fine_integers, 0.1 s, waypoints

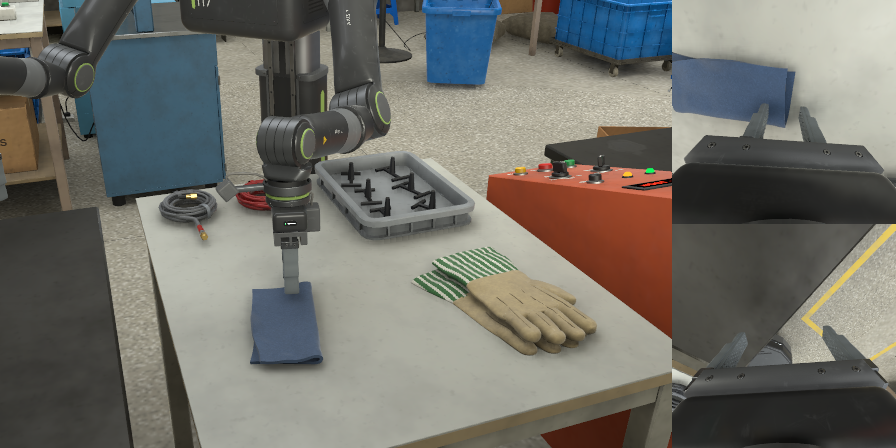R 641 -234 69, 0 0 -100, 0 -100 0, 110. L 614 382 26, 10 6 -99, -85 -52 -12, 44. Camera 1412 830 570, -81 -38 -45, -42 91 0
64069,-23425,6931,31398,6,-31,11000,61431,38219,2555,-26500,14816,-904,4384

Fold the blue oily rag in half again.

64075,-23395,6962,31404,5,-15,11000,61359,38190,2205,-26514,14741,-917,4384
